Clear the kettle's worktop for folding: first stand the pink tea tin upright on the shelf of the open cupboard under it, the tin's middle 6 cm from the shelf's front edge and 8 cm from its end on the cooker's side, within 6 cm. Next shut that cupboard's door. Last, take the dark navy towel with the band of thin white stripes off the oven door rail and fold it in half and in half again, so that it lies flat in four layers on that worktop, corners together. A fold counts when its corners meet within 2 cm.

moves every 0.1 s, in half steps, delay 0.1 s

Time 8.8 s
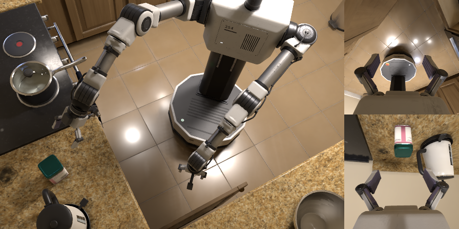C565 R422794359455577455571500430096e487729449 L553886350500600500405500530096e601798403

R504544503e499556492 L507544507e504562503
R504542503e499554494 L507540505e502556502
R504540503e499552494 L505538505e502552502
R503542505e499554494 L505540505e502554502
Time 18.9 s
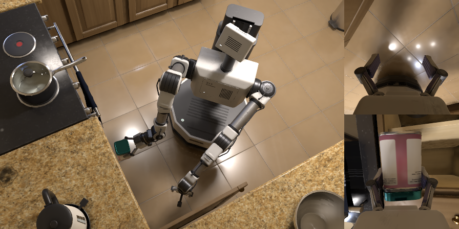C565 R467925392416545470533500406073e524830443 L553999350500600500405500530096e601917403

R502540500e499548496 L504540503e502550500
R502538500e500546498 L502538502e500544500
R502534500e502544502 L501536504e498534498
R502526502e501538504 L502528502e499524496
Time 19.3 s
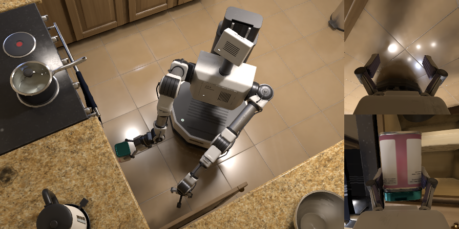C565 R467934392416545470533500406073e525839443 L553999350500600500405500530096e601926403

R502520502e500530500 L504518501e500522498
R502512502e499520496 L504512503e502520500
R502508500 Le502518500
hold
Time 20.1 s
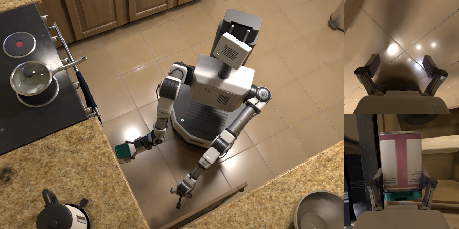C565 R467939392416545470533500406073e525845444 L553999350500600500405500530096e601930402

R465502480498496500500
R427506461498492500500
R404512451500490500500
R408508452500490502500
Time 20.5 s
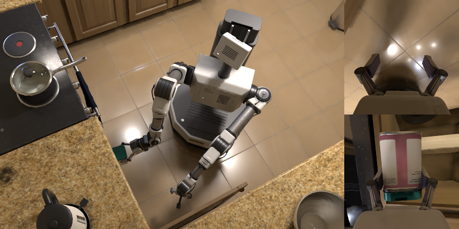C565 R460940388417546468535499407073e516847445 L553999350500600500405500530096e601930402

R408506452500488502500 L504498503
R408506452498488502500
R408508452498488502500
R409508450500488502500
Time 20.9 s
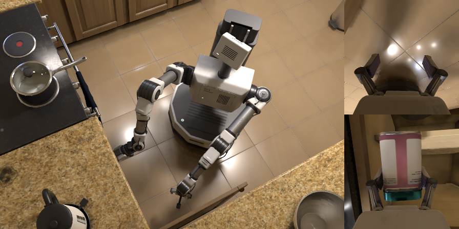C565 R440943378419546462542500409073e499856446 L553999350500600500405500530096e601930402

R412506452500490502500
R420506457498492502500
R425508460498494502500
R435510464500494502500
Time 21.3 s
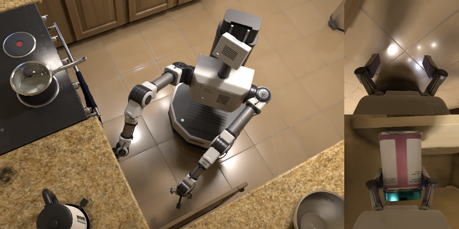C565 R421945368422546457548500412073e489868445 L553999350500600500405500530096e601930402

R450512472
R465514478
R483514489498498500500
R497512495
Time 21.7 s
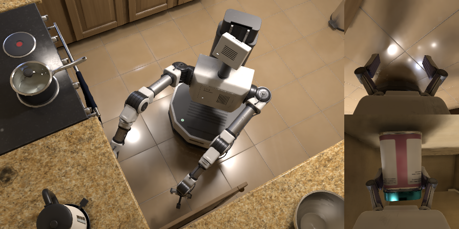C565 R410949362423545456550500413073e486879442 L553999350500600500405500530096e601930402

R502506500
hold
hold
R502500502500500500518
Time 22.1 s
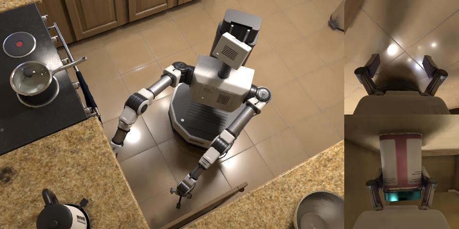C565 R409951361423545455550499414073e485881441 L553999350500600500405500530096e601930402

hold
hold
hold
R509496505 L508486499498504502488
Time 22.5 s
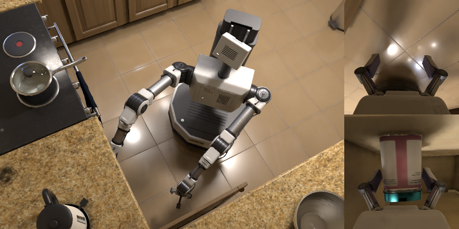C565 R409952361423545455550499414092e485882441 L553999350500600500405500530096e601931402

R521494511 L523466495493510505500
R530490517 L533446493491516507500
R531490519 L537438496489518508500
R531492519 L537438496489518506487
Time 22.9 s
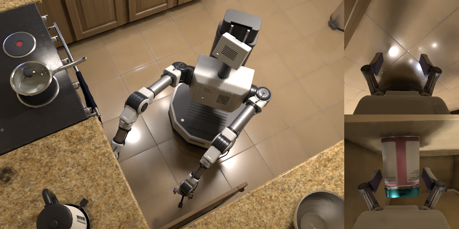C565 R412951363423545455550499414092e486878442 L557999349497600496407499536084e600914400

R546490527 L547416495485524508500
R565484536 L553406496482528509500
R554484531 L539432498487518506500
R524494514502500498500 L516476500
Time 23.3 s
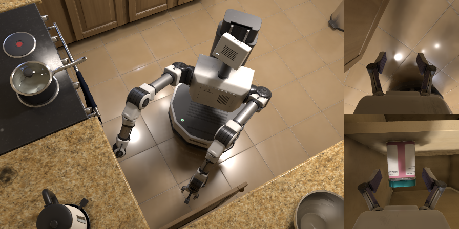C565 R422949368423545455551499414092e488870445 L566998348489598486414498552071e601888403

hold
hold
L500498502500500500500
hold
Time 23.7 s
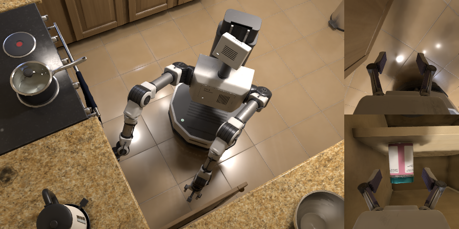C565 R425949369423546455551500414092e489868445 L567996348488598485416498554071e602885403

R500496500
R498496500
L502498500
hold
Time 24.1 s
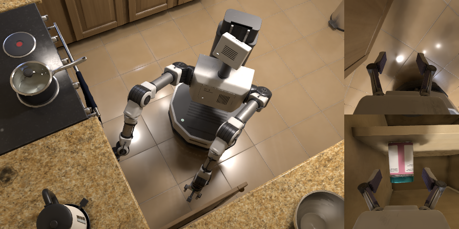C565 R424948369423546455551500414092e489868445 L567995348488598485416498554071e602885403

hold
R556486519503502496493 L550484491500500500495
R610476537505504493486 L592464484498502502489
R640464548505506491500 L593424486491512507500
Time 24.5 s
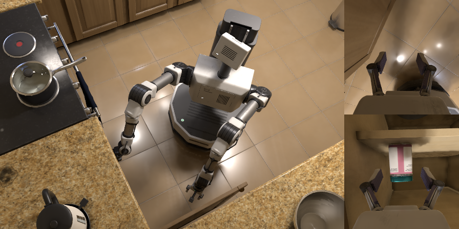C565 R431948371424548456550499413080e490865446 L573994346489598485416499554067e603883403

R638468549506506489491 L565392496484522510492
R633460543508504487500 L546370501480522511500
R628446534513500484485 L538362502482518511490
R619424518515496478500 L530356503486512510500
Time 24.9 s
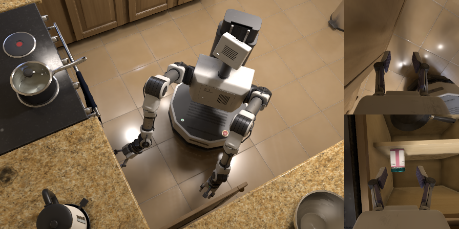C565 R459940380427555460547500412065e508848447 L586972345479595476424499565049e614863406

R604408506518492474480 L522354503491508509490
R586398491516490472500 L518360503491504507500
R569398482516488472500 L516372502493502505500
R562396477516484472485 L514372502495502505489
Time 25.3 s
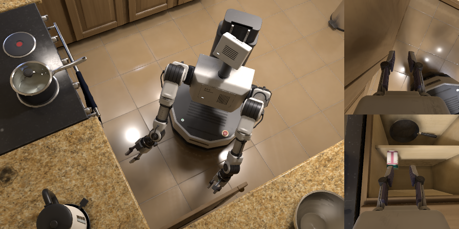C565 R479921381439571464552501414037e529833457 L591943345472591470427500569031e622843418

R563388473518480472500 L514360502493502507500
R561384469521472471484 L516350502493502507489
R558386464523464471500 L518348501493502507500
R550392463522456473489 L516354490495498507491
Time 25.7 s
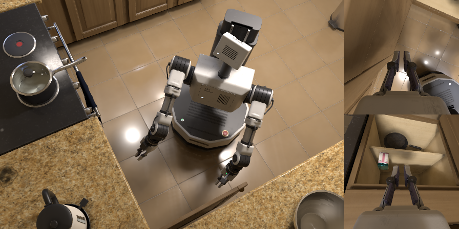C565 R491899375459585467565502424010e536828464 L594915346467588466428500570009e632831430

R544398462522452477500 L512366474497490504500
R531422470517460482500 L506394448502480500500
R515462484 L500434423507470495500
L496466406509462493500
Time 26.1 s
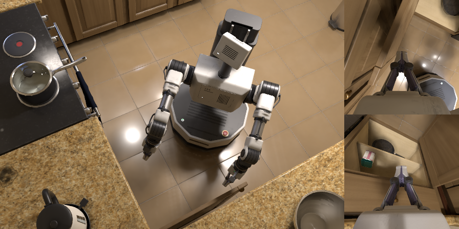C565 R498881369480594471583501445000e532830460 L596890338469587463422499563000e639827433

R502498500 L493482402511460492500
L493490424509468493500
L498496461
hold
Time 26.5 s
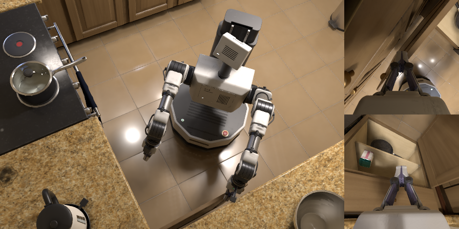C565 R499881368481594471584500445000e532831460 L595887321482592464410499543000e634840415

hold
L500498502498498500500
hold
hold
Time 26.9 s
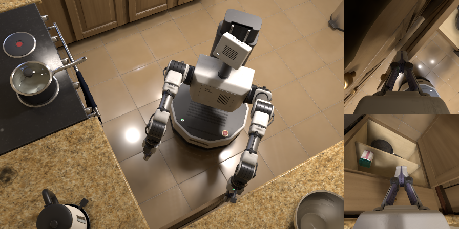C565 R499881368481594471584500445000e532830460 L595887321483591463409500542000e633841414

hold
hold
L502496502
hold
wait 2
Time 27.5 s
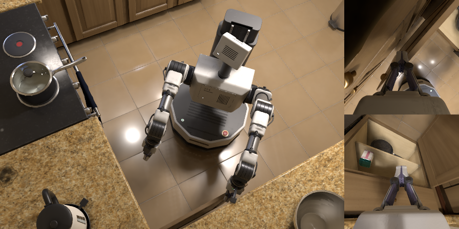C565 R499881368481594471584500445000e532831460 L595887321483591463409500542000e633841414

L484514487
L467530475
L467550477
L479554491498504502500
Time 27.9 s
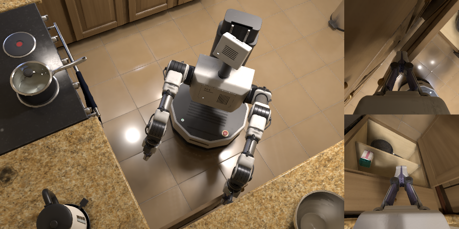C565 R499881368481594471584500445000e532831460 L590891317483592463409500542000e631844411

L481546515495514503500
L472532536493524505500
L459520556489536506500
L452508563486546510500
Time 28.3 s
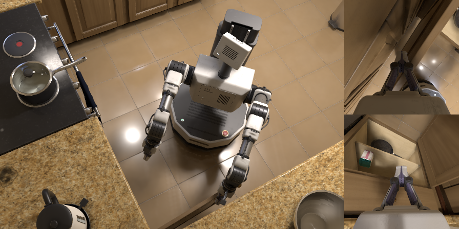C565 R499880368481594471584500445000e532830460 L585900321476590463415499552000e629844413

R500498502500498500500 L450500561486550512500
L447496553488552514500
R502498500500500500500 L444498546487554518500
L445498542489554519500
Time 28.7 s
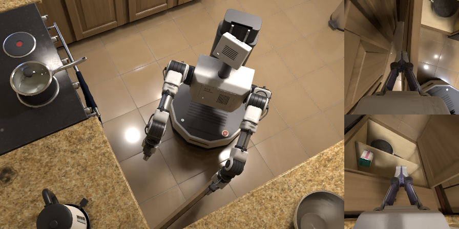C565 R498881368481594471584500446000e532831460 L574901333456583466438500578000e627837423

L442498538491554519500
L436498533493554519500
L431498528495556519500
L430498524497556520500
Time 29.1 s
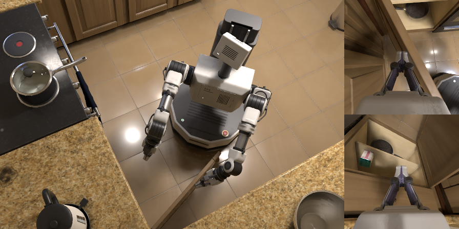C565 R499880368481594471584500446000e532831460 L562901340436575481471500596000e626839422

L424498521497554518500
R504500499500496500500 L420498520499550518500
R525500480502480500500 L427494517500542514500
R551498459502462498500 L446484512500532510500
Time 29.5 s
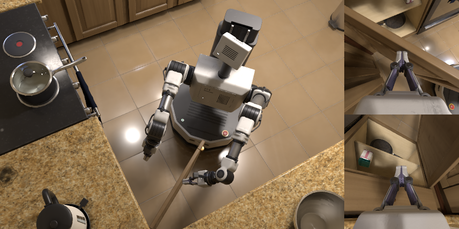C565 R499881368481594471584500446000e532831460 L548901343426568503503500600000e621849413

R564498449502450498500 L504462499502506502500
R565500447502448498500 L562440489501480496510
R569500448502450498500 L599428487499462492507
R571506446502454498500 L611438491500458486514
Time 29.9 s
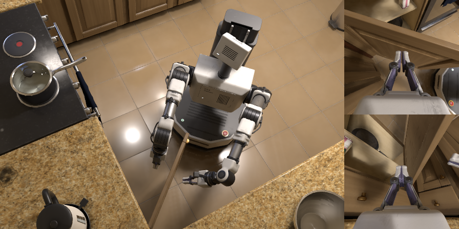C565 R512881357493595469598501479000e535836452 L550893343426567505506500600010e622850411

R569518444500460498500 L624450497502454484500
R567526444500468498500 L635458504505448483525
R567526447498472500500 L640464509505446481500
R562530453498476500500 L632470510505450481500
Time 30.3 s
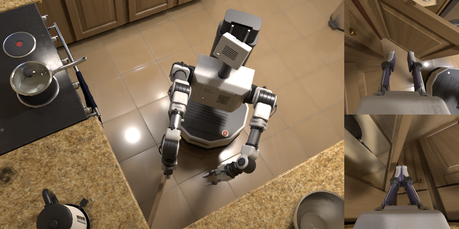C565 R525884345501595470600501505000e537846440 L575883342435574482472499596030e635833424

R546542467 L586480507502468486500
R523556481498494498500
R505562495498500498500 L502498500501496496500
R496558501498504500500
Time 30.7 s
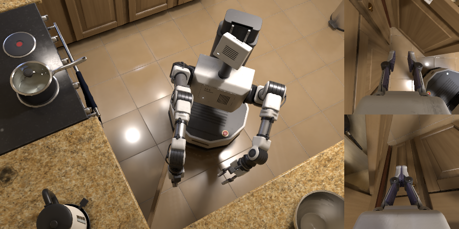C565 R533894339504595470599500514000e541854433 L590880343444578472455500589030e645826433

R497534506 L502498502
R499512506
R499500504500500500500
hold
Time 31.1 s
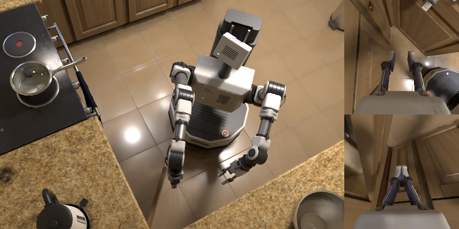C565 R533900339503595469599501512000e542852434 L590880343445579472454500589030e645826433

hold
hold
R500498502
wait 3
R473498518496512499500
R445498532494526499500
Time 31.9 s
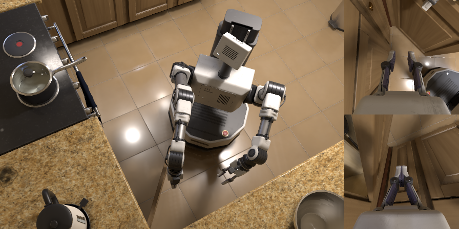C565 R533900339503595469599500512000e542852434 L590880343445579472454500589030e644826433

R429496540490532500500
R429498538488534502500 L498498502
R434498532485534504500
R435498530483534504500
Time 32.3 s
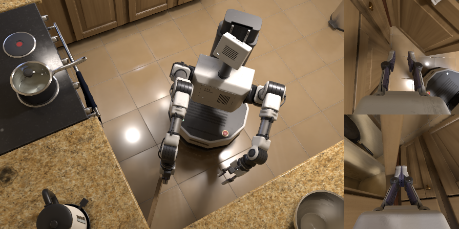C565 R521901346496593463600501492000e539843443 L590880343445579472454500589030e644826433

R439498525481534503500 L500498502
R442498521481534505500
R441498517483534507500
R437498515480534509500
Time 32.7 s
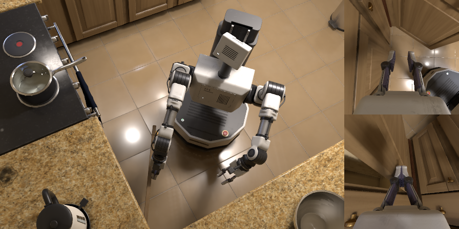C565 R508901351485587454595500468000e536836451 L589880343445579472454500589030e644826433

R436498510480532511500
R436500508480532513500
R437498504482530513500
R439498501482526513500
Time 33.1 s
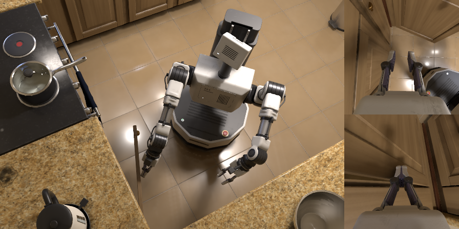C565 R496901353470580449587500450000e533834454 L590880343445579472454500589030e644826433

R442498497484522514500
R444500493486520512500
R451500490488518510500
R457498489491516509500
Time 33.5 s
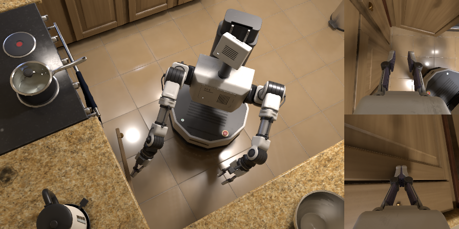C565 R484901353455571446577500436000e530836453 L590880343445579472454500589030e644826433

R463496490493512507500
R467498489495510507500
R472498488495508505500
R476498488495506505500
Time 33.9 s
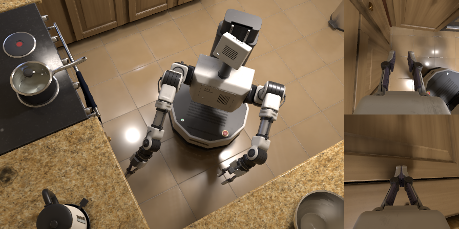C565 R475902351446565447570500429000e526839450 L590880343445579472454500589030e644826433

R475496490495506505500
R477498490497506506500
R485498494
hold
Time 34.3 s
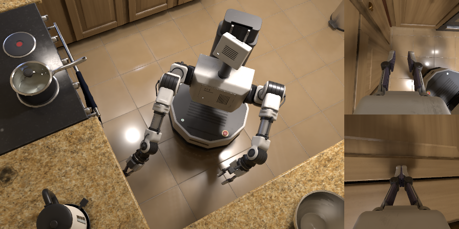C565 R469902348442562448567500425000e524842447 L590880343445579472454500589030e644826433

hold
hold
R518498527500506500500
R536500554502512500510
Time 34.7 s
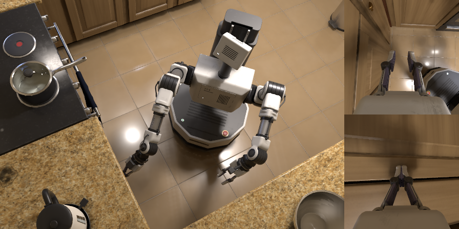C565 R468902348440562448566500425000e523842447 L590880343445579472454500589030e644826433

R535504576510512503507
R519514588517508507508
R504524594527506508500 L500500502
R493528598533506509507
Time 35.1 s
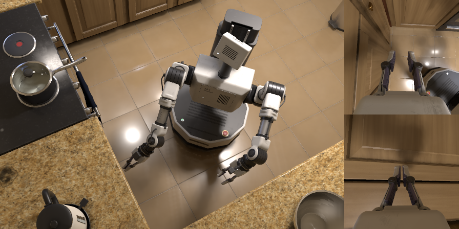C565 R474904364435563457560508421008e530835454 L590880343445579472454500589030e644826433

R489528597535506509500
R490526594533504509500
R495516562521502505500
R498506526510502502500
